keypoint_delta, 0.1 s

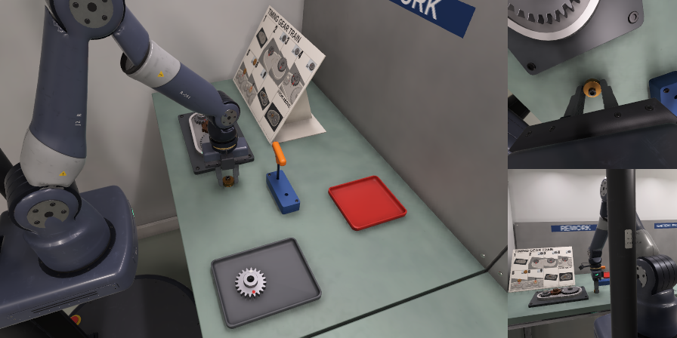R -82 648 632, 0 100 0, 98 0 21, 31. Base. Camera 664, -1 69 72, 100 2 0

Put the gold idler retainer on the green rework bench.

R500500500487501496513501502 B500500500
